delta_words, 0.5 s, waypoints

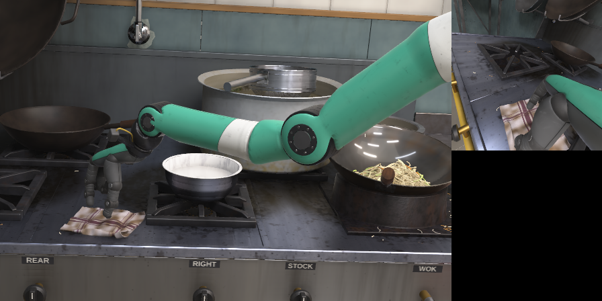R -263 577 1442, -19 97 -16, -63 1 78, 41, tips 21 15 153, 22 98 154, 8 54 93. Camera 1442, 2 29 96, 100 -6 0

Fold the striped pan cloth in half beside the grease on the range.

R left 1 down 2 near 7 tipaway 4 ccw 12 tipright 5 close 11t500508500i500493500m500500501
